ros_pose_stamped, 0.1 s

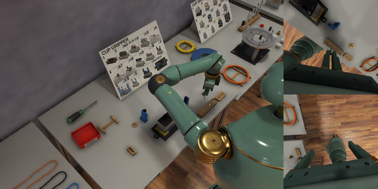R 330 -360 233, -1 0 -100, -77 -64 0, 110. L 437 62 171, 0 1 -100, 84 -55 -1, 8. Base. Camera -324 598 1184, 62 -17 -76, -26 -97 0
right_pose: {position: {x: 0.3298, y: -0.3598, z: 0.2329}, orientation: {x: 0.907, y: -0.422, z: -0.003, w: 0.001}}
right_gripper: {position: 0.1100}
left_pose: {position: {x: 0.4368, y: 0.0620, z: 0.1706}, orientation: {x: -0.880, y: -0.475, z: -0.001, w: 0.004}}
left_gripper: {position: 0.0080}
base: {forward: 0.0000, left: 0.0000, turn_left: 0.000}

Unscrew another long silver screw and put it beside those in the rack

right_pose: {position: {x: 0.3299, y: -0.3597, z: 0.2327}, orientation: {x: 0.907, y: -0.422, z: -0.003, w: 0.000}}
left_pose: {position: {x: 0.4361, y: 0.0421, z: 0.1384}, orientation: {x: -0.900, y: -0.436, z: -0.001, w: -0.002}}
left_gripper: {position: 0.0000}
base: {forward: 0.0001, left: 0.0001, turn_left: 0.000}
